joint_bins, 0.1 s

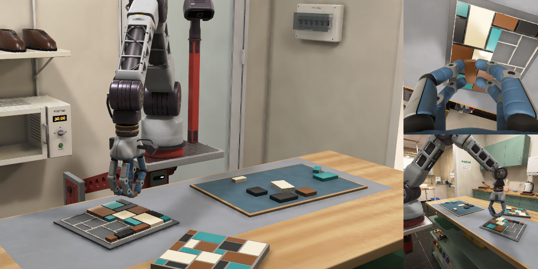R joints 42 34 98 0 48 23, 712 -387 80, 0 1 -100, 42 -91 -1, 16, tips 18 -17 146, 18 15 146, -18 16 146, -18 -16 146. Torso joints 405. Camera 1945 -1087 570, -77 59 -23, 60 80 2

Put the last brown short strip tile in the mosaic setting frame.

133 135 115 127 133 133 3 128 128 128 128 128 128 128 128 128 128 128 128 128
